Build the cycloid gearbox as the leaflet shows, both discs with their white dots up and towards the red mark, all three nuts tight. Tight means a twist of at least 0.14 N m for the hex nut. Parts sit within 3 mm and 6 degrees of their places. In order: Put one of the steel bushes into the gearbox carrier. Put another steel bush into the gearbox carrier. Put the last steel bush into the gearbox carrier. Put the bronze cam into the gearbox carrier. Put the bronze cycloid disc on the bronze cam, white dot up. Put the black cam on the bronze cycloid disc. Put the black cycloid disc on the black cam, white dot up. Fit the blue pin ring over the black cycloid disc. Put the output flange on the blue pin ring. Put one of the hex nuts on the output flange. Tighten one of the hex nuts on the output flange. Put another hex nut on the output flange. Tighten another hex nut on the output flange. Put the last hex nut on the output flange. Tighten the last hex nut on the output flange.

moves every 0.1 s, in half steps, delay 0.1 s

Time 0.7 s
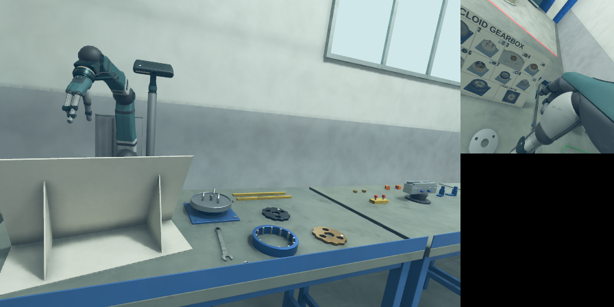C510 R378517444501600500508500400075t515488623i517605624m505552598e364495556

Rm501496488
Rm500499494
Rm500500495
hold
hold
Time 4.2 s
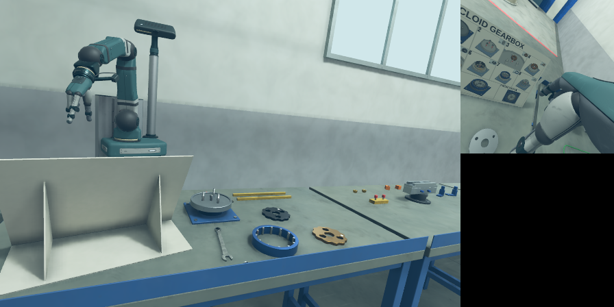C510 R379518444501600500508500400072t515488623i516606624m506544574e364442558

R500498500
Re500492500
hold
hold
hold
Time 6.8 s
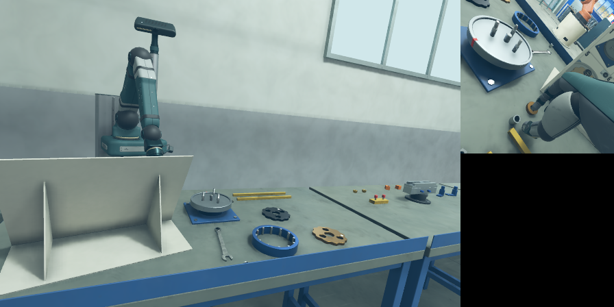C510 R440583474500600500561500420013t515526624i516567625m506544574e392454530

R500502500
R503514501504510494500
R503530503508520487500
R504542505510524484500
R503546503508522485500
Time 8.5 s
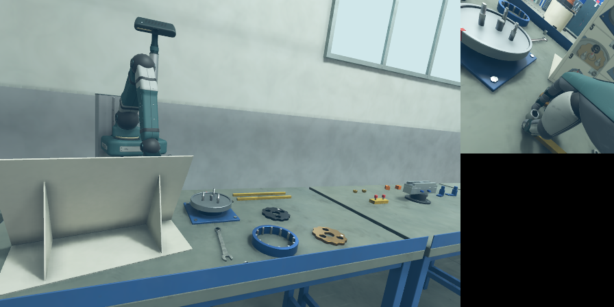C510 R441595476512599506545500411009t517529625i516563625m506544574e398462523

Rt498505500i500495500
Rt498503500i500497500
Rt499506498i501495498
Rt500511496i502491496m500500497
Rt500514495i502488495
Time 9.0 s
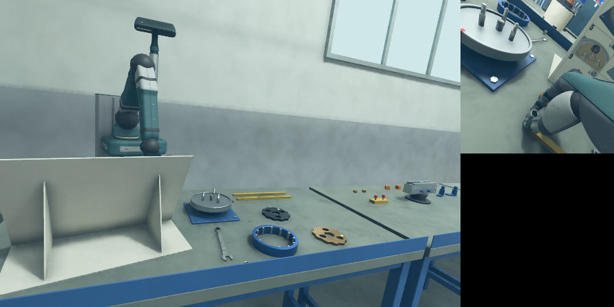C510 R441595476512599506545500411004t516532625i516559626m506544574e398462523

Rt499510497i501492497m500500497
Rt499505499i500495499m500500497
Rm500500497
Rm500500497
R500498500m500500497
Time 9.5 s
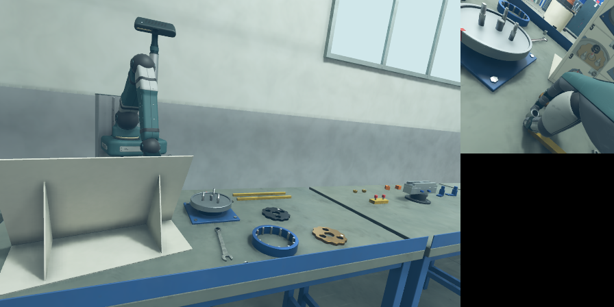C510 R441595476512599506546500411004t516533625i516559625m506544569e398462523

R500480500
R504458499
R516432497500498500500
R534418495500494500500
R559420489500492500500
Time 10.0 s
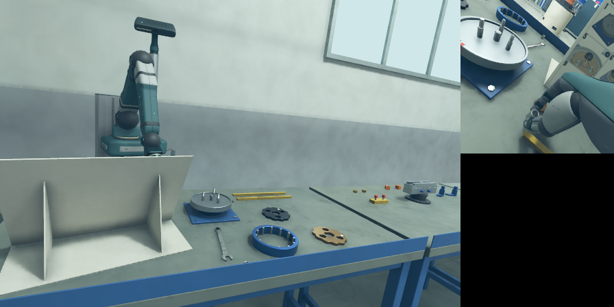C510 R443586475512599506546500411004t515533625i516559626m506544566e395457528

R583434483500488500500
R599454480500488500500
R607470479500488500500
R611480480500488500500t501507498i501494498m500500498
R609488480500488500500
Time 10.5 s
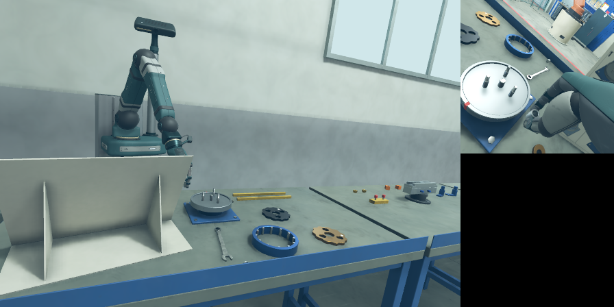C510 R465571470511599508555500417004t515533625i516559626m506544566e398455533

R605494480499490498500t502508498i501493498
R596500483499492498500t501509497i501492497m500500499
R570508487499494498500t502510497i502490497m500501499
R542512492499496498500t501511496i502489496m500501498
R518508498t501513496i502488496
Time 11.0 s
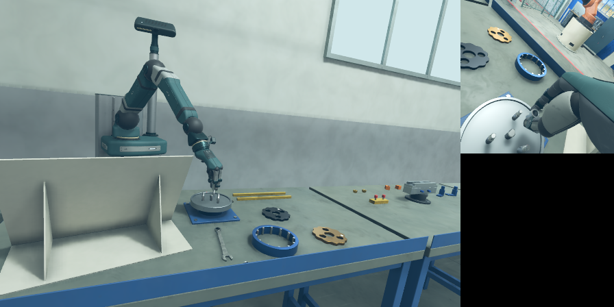C510 R491570466510599509562501422003t516533624i516559625m507545564e410466528

Rt501508498i501492497
Rt500505499i500495499
R500500500m500499501
R501502502m500499502
R504510505500498500500i501494498
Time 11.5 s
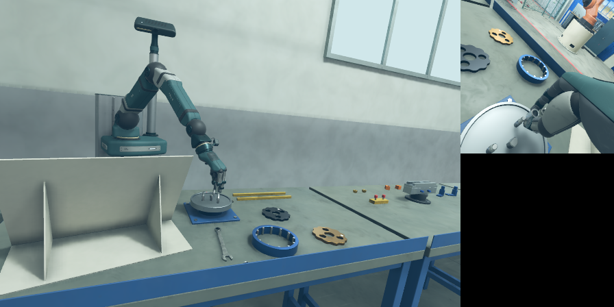C510 R493571465511599509563500422004t516533624i516559626m507545563e412468527

R506518511
R504520507500498500500
R501522502
R500530500
R500534500
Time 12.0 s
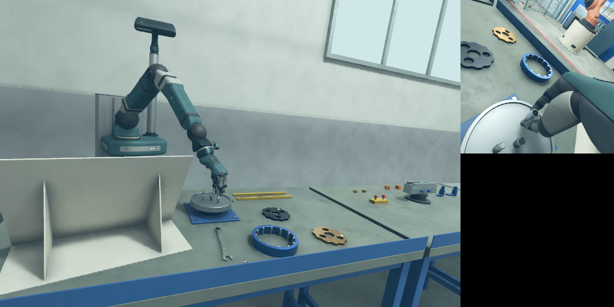C510 R494575467511599509564500423004t516533625i516559625m507544564e413470527

R500532500
R500526500
R500514500
hold
hold
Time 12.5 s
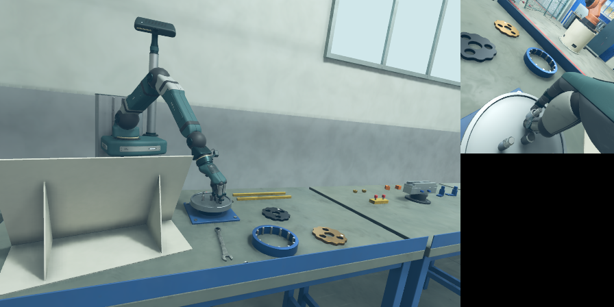C510 R494583467511599509564500423004t516533625i516559625m507544564e416474525

Rt501504499i500496499
Rt500501500i500499500
Rt500499500i500501500
Rt500497500i500503500
Rt500495500i500505500
Rt500493500i500507500m500499503
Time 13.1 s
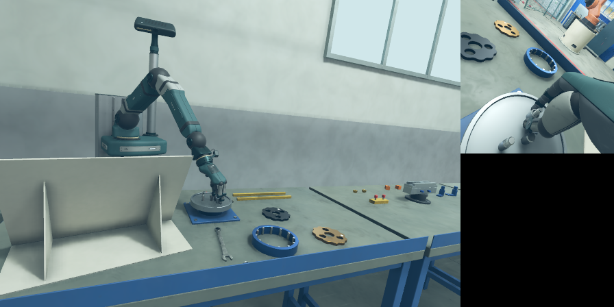C510 R494582467511599509564500423006t516531624i516562626m507544565e416474525

R498500501t499492500m500498504
Rt498492500m500499507
Rt498491500
Rt497491501m500501504
Rt497491501
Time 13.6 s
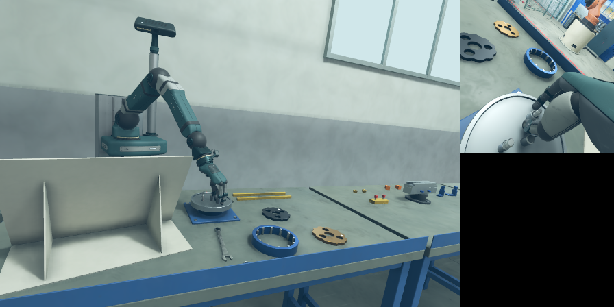C510 R495582467511599509564500423011t517529623i516568626m507543572e416474525

Rt496490501m500501502
hold
Rt495490502
Rt495489502
R495498504
R495482504t494489501
R495464504
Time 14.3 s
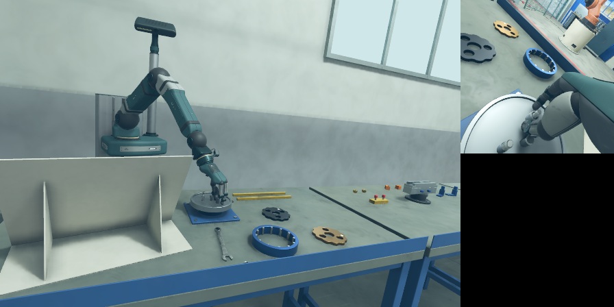C510 R495581467511599509564500423014t517526625i516568626m507544574e416474525

R497456503
R499458503
R501474502t501503500
Rt503508499
R502498499t503508499
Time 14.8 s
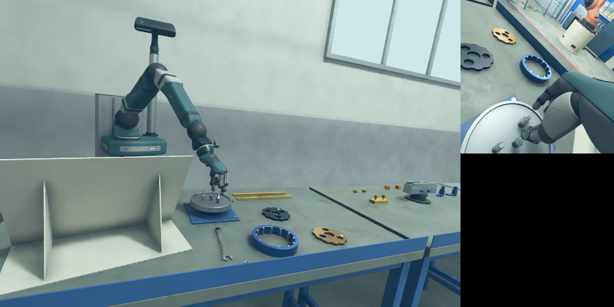C510 R494573467511599509564500423021t512520625i516568626m507544574e413469528

hold
Rt501502500
Rt501497501i500505501m499500504
Rt501485502i500515502m499501520
Rt501473501i503527501m497522542
Rt500470498i503527498m497555544
